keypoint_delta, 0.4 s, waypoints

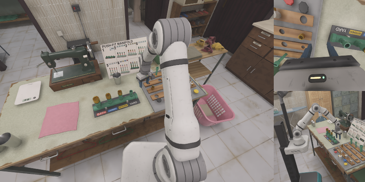R 54 671 598, 0 100 -1, -80 0 -59, 52. Camera 805, 0 78 62, 100 0 0

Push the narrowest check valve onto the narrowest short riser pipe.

R579543536503500497497500504
